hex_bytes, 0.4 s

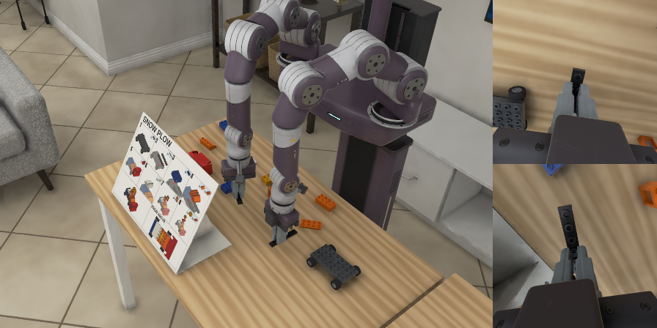R -10 1067 1159, 0 100 0, 97 0 24, 9. L 110 1092 1001, -1 100 0, -59 0 81, 9. Base. Camera 1159, 1 63 77, 100 -1 0

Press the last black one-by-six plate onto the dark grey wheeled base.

800800800800800800FF28147C571C8057F77D9FFF800800800
